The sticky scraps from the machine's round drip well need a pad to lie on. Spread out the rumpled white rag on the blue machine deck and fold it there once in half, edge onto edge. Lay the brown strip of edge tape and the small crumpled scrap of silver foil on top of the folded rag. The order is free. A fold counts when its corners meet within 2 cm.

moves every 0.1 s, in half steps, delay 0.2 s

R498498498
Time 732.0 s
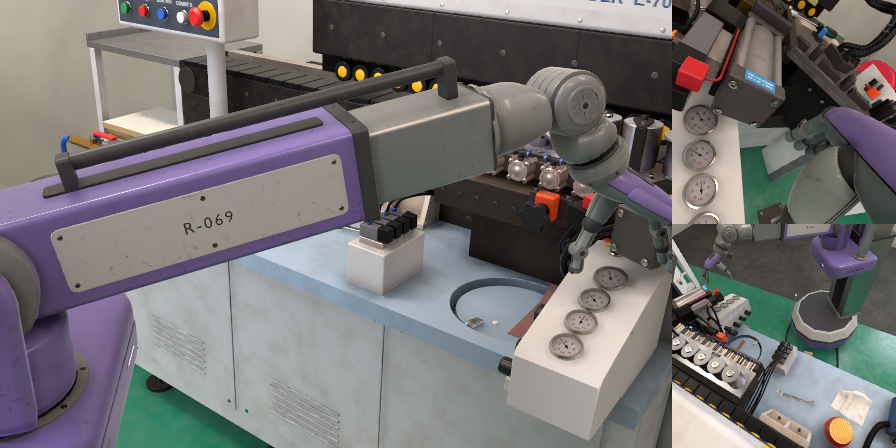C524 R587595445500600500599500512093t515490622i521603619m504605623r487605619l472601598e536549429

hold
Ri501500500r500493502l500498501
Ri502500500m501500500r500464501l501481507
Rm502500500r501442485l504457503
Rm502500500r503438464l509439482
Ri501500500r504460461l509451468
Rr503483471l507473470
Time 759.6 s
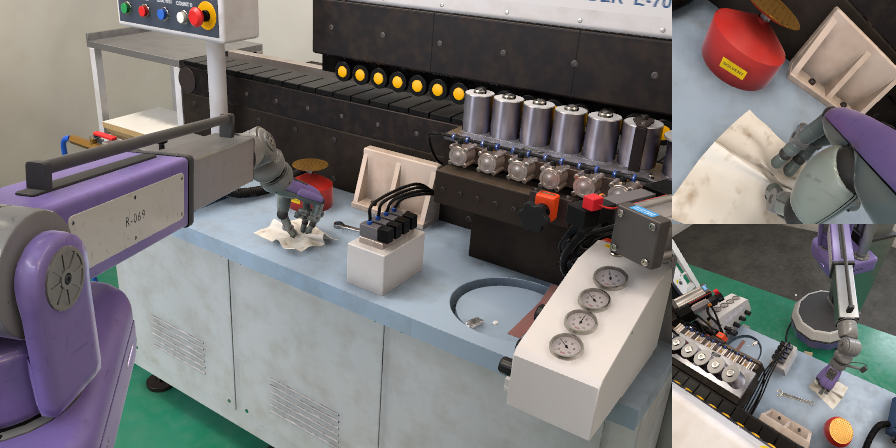C524 R481651585501600501577499563016t516533620i523564622m506564621r492528568l484531559e457597539

R500506498t499493502i501505501m500505502r499501506l499501508
Rt499493502i501506501l499501507
Rt500497501i500503500m500502501r500502506l499502509
Rt500503500i500499500m500499500r500501502l500501505
R500506498t501508498i500496499m500496499r500500497l501500499
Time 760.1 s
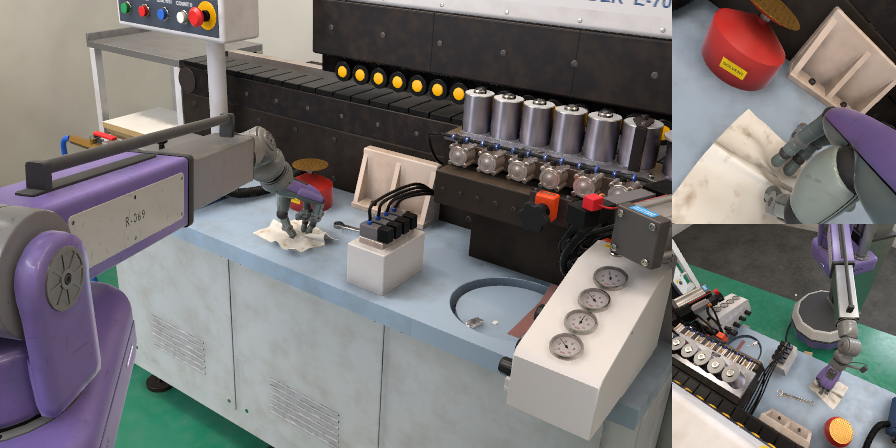C524 R481651585501600501577499563020t515531620i524567623m506566622r491530574l483531565e457597540

Rt501511498i499494499m500495499l501499496
Rt501512496i499493498m499494498
R498504498t501510497i499494499m499495499r500499496l501500496
R498504498i500495499m500496499r500499496l501500496
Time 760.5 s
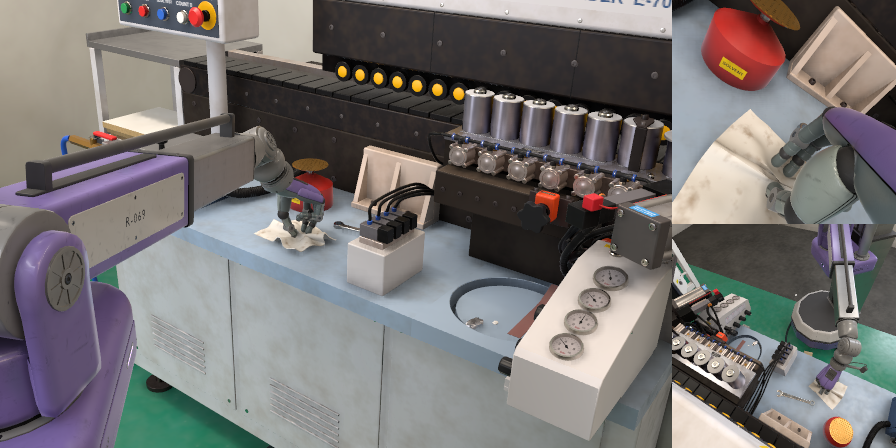C524 R482651585501600500577499563012t516537619i523565622m506563621r491530574l483531566e457597540

R498504498t500504499i500496500m500497499r500499496
Rt500503499i500496499m500497499r500499496l501500496
Rt500504499i500495500m500497500r500499496l501500496
R498506498r500499496
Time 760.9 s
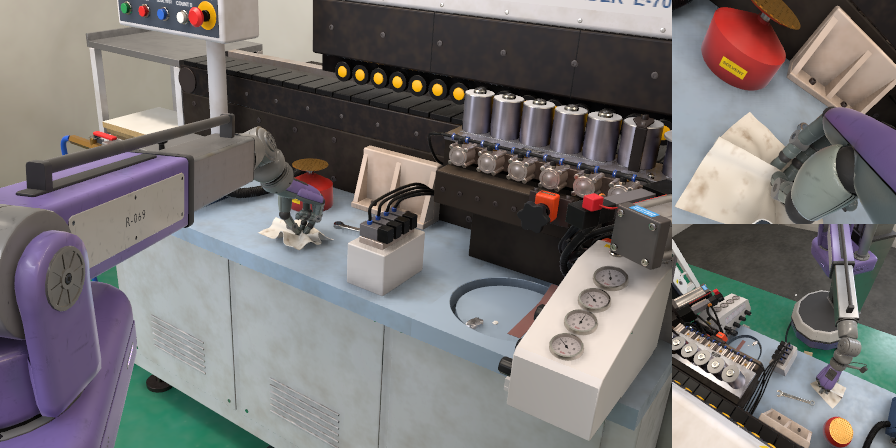C524 R482652585501600501577499563000t517545617i523560621m506558620r492529570l483531561e457597539

Rt500505498i499495499m500497499r500500496
Rt501507498i499494499m500495499
R498506500t501508497i499493498r500500497
hold
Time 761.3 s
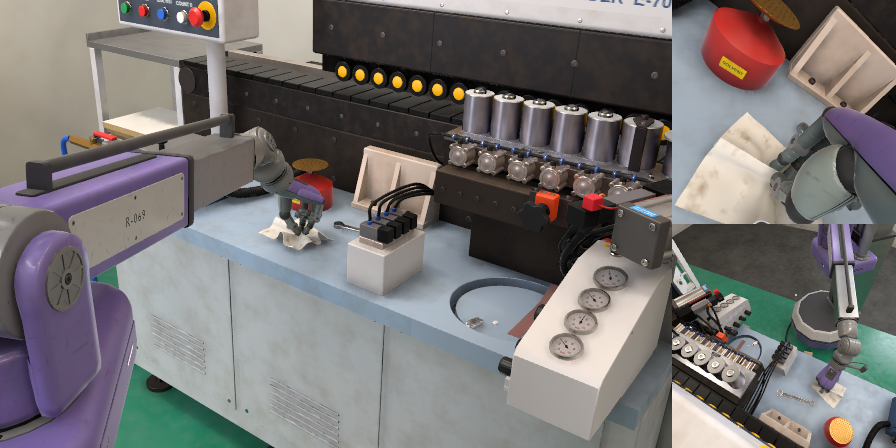C524 R482652585501600501577499563000t516545618i523558622m506556620r492528566l484531557e457597539

Rt501509497m500495498r500501497
Ri499493498
hold
Rm499495498l500500501
Ri499492498m499494498
hold
Rt501510496
hold
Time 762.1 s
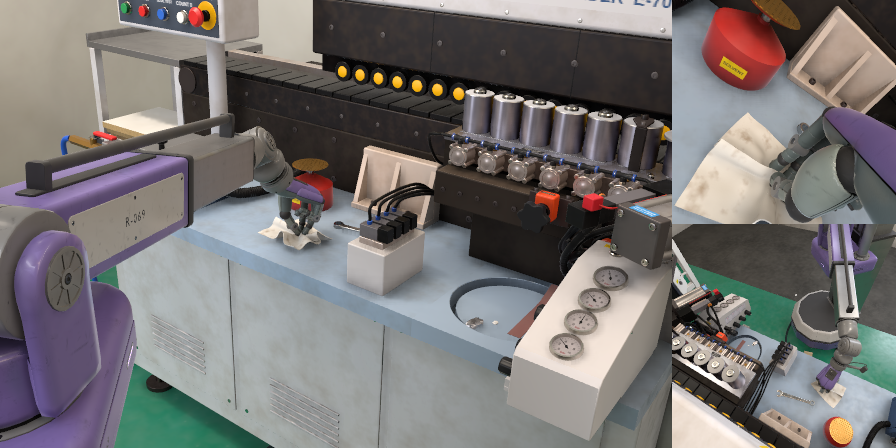C524 R481651585501600500577499563000t516545619i523558622m506555621r492529564l483531556e456597540

R498496498500500500500
R496478496m500494498
R495460493502500498500i498492498
R493446491t501511495
R487450489502500498500
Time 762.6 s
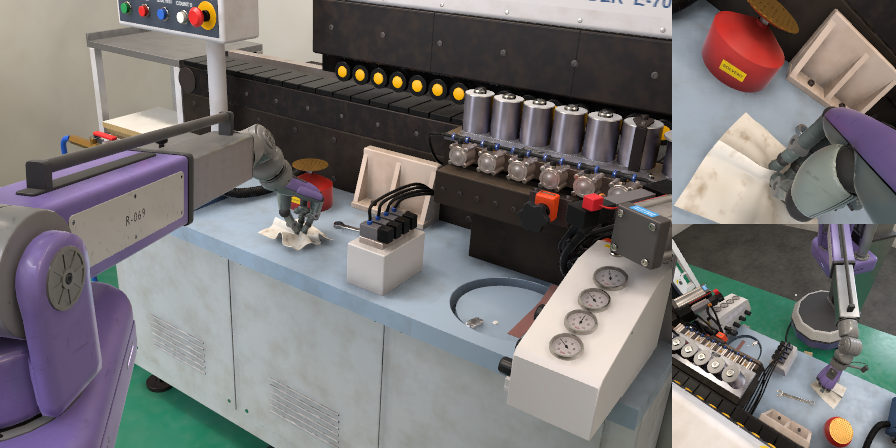C524 R481650585501600500577499563000t516545619i524558622m506554621r492529564l483531556e456596539

R480456484502500498500
R472468475
R467474470
R463478468
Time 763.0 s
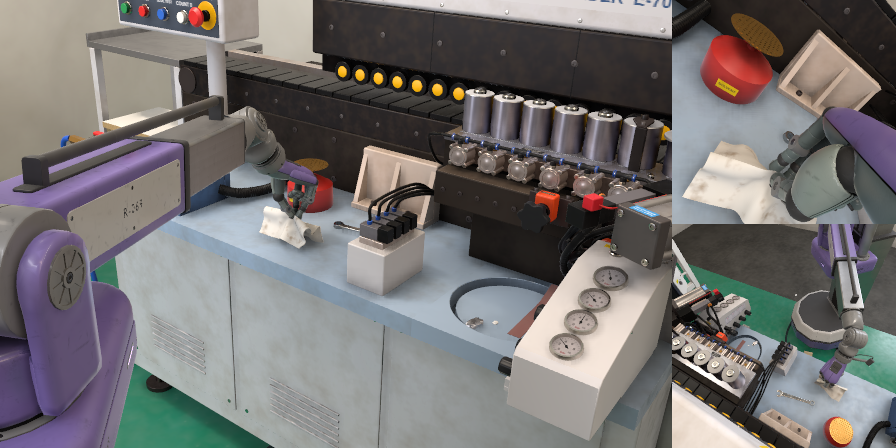C524 R478640582502600502577497563000t516545619i523558622m506554621r492529564l483531556e453588536

R461482468
R468486475
R483492486
hold
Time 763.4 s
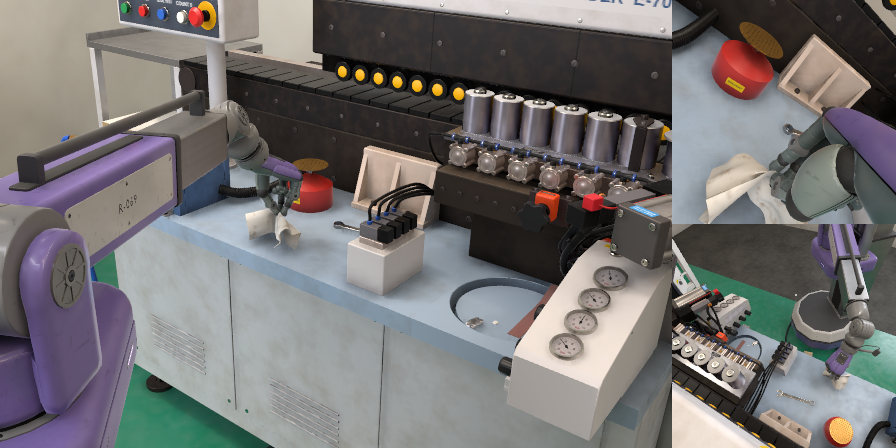C524 R471636576503600502577496563000t516545619i523558622m506554621r492529564l483531556e447585530

hold
R500498498
hold
hold
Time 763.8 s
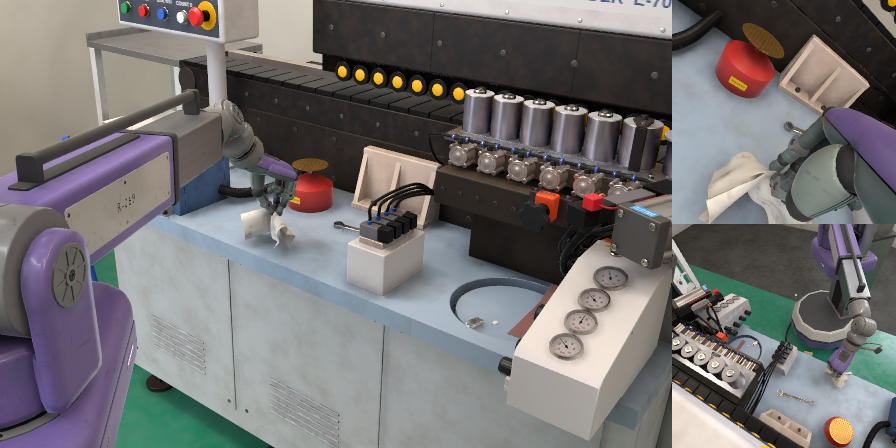C524 R470636575503600502577497563000t516545619i523558622m506554621r492529564l483531556e445584529

hold
hold
hold
hold
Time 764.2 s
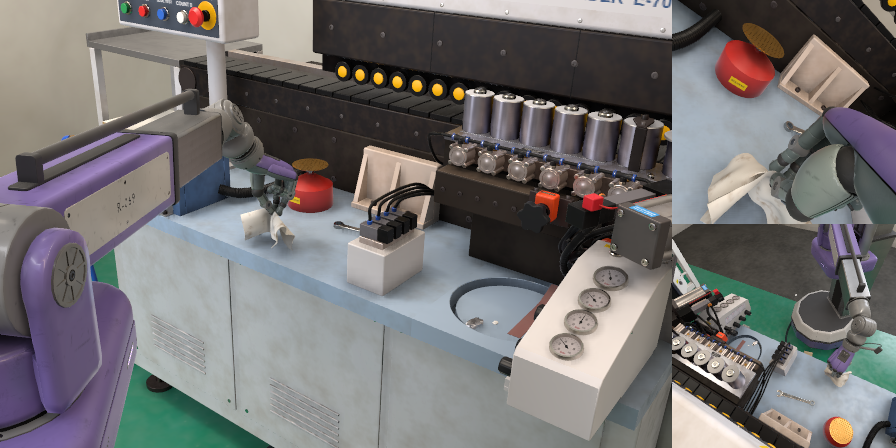C524 R470636575502600502577497563000t516545619i523558622m506554621r492529564l483531556e445584529

hold
hold
hold
R511510507
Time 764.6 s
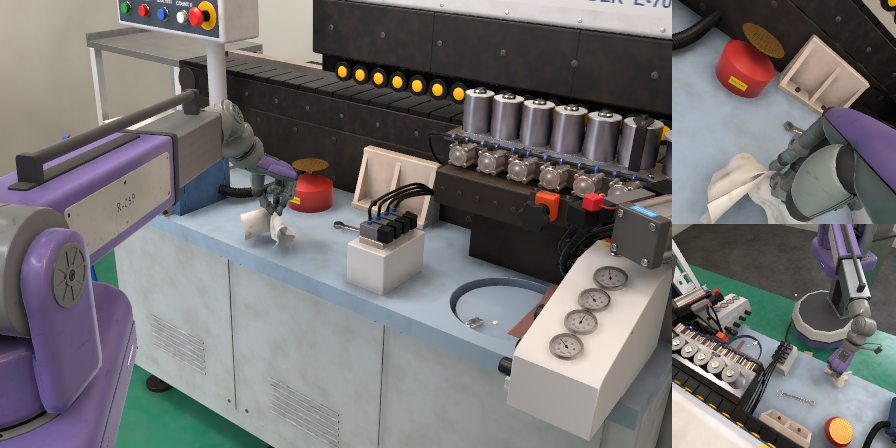C524 R470636575502600502577497563000t516545619i523558622m506554621r492529564l483531556e445584529

R522520516
R532522523
R534516524
R534516524
R532518523
